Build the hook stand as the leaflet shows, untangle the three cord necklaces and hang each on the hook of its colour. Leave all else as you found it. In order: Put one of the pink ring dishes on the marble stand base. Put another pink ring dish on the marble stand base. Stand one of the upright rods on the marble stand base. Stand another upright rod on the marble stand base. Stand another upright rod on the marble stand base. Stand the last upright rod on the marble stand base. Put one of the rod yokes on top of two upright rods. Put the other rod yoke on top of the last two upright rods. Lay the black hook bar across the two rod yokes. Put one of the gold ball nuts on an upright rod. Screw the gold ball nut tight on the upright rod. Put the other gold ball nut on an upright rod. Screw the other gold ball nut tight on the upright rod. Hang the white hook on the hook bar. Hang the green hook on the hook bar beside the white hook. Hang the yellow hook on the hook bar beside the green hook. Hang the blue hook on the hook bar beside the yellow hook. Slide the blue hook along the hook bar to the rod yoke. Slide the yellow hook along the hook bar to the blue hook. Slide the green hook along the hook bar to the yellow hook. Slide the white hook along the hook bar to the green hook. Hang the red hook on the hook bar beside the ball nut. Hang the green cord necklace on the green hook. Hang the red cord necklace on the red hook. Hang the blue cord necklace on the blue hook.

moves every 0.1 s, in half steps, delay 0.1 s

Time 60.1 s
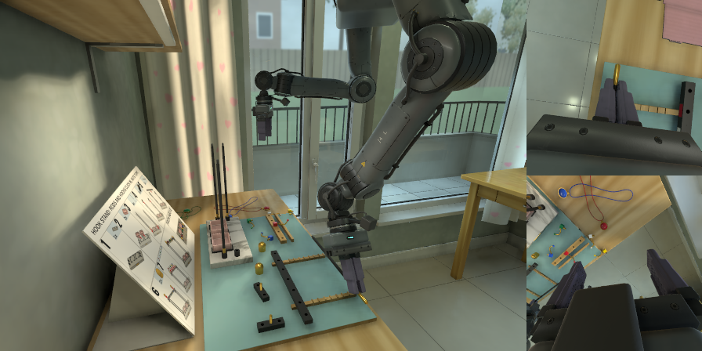C518 R502544520500600500524500597094e592499514 L551605373512584446403499476007e570488357

L463468519515498514500
L445476525522498522500
L427476533530496529500e527476479
L416474542537492532500e537474483
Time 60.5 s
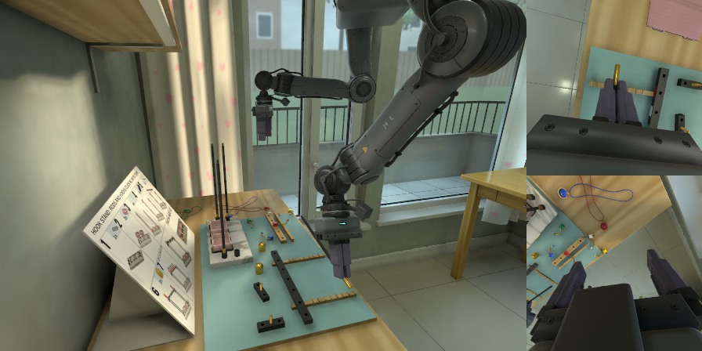C518 R502544520500600500524500597094e592499514 L540599379500592461405488473007e574483351

L412476547542492533500
L410480548544492532500
L415484549548490530500
L420488549550490526500
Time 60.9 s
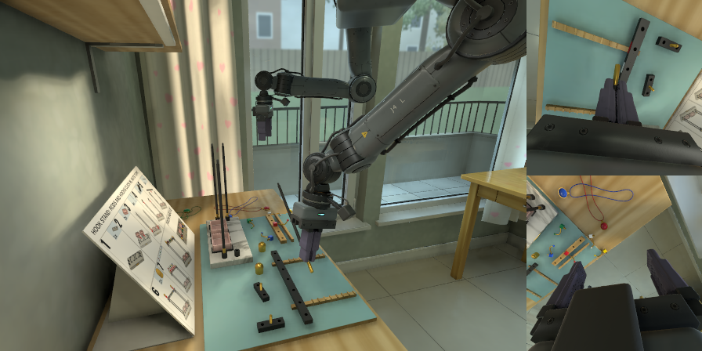C518 R502544520500600500524500597094e592499514 L518594391476597496412477458007e580479349

L423490550551490524500
L423492550551490524500
L424494551552490521500
L425494550552488521500
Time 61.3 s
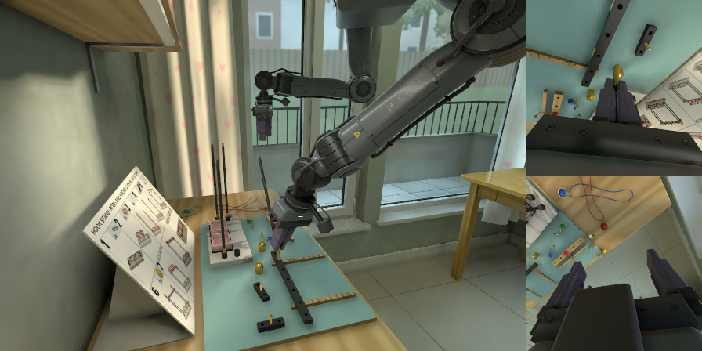C518 R502545520500600500524500597094e592499514 L503592400462589525418480446007e579481350

L424496549552488518500
L427498549551488516500
L432498542546490515500
L445500537539492515500
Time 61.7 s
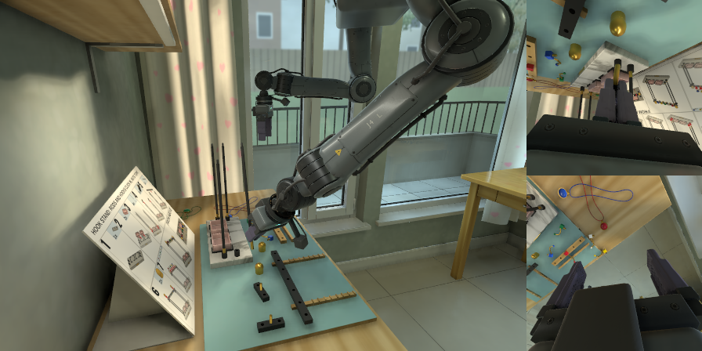C518 R502544520500600500524500597094e592499514 L488592411448569551426493434007e571487357

L458504527529494511500
L469512523519496505500
L480522517509498504500
L488528512503498501500
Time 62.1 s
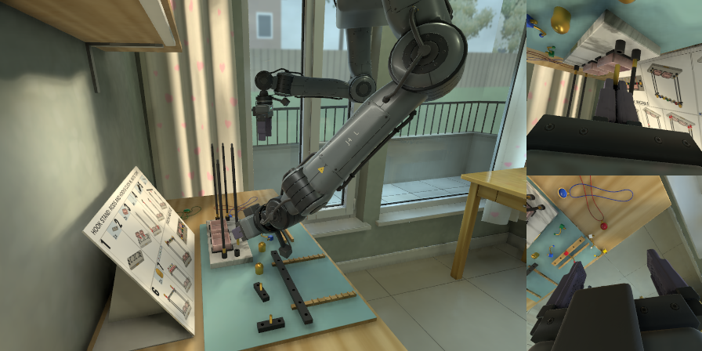C518 R502544520500600500524500597094e592499514 L480595416442556559428500430007e563492363

L496520505
hold
hold
L500500500
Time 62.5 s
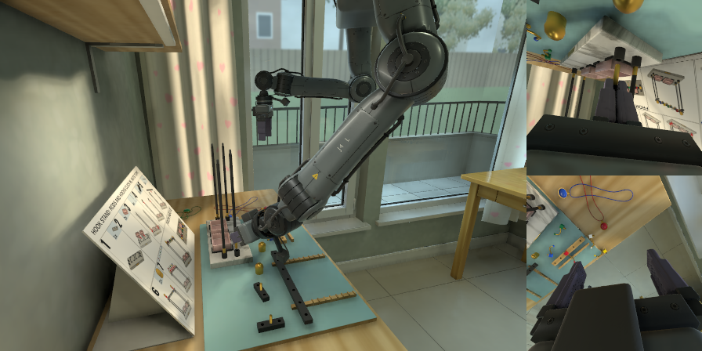C518 R502544520500600500524500597094e592499514 L479597416442557559429500430007e561493365

hold
L500504500
L500510500
L498512501
L500512500
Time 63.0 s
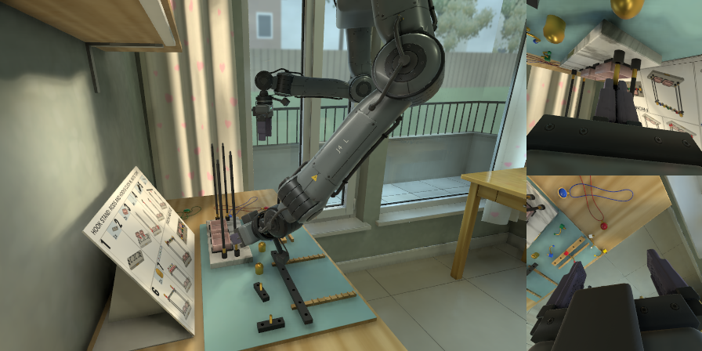C518 R502544520500600500524500597094e592499514 L479599416442556559429500430007e559494366

L500512500
L498514501
L497512502
L498510501
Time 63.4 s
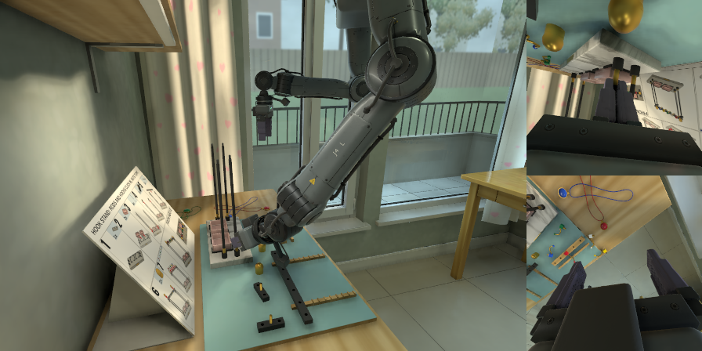C518 R502545520500600500524500597094e592499514 L480601416443557559429500430007e557495367

L498510501
L498512501
L500512500
L500514500
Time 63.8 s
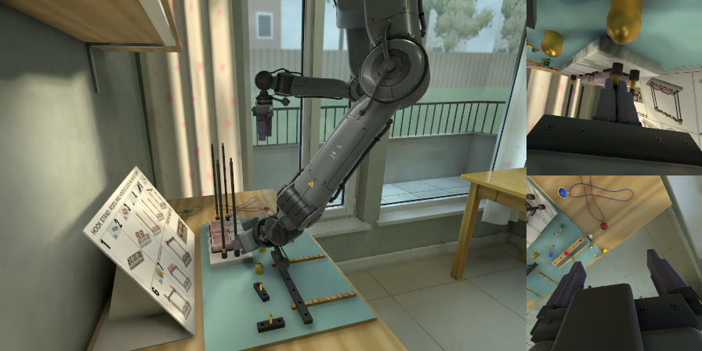C518 R502545519500600500524500597094e592499514 L480603416442556559428500430007e556495368

L500514500
hold
hold
L498508501
L497502502496500498513
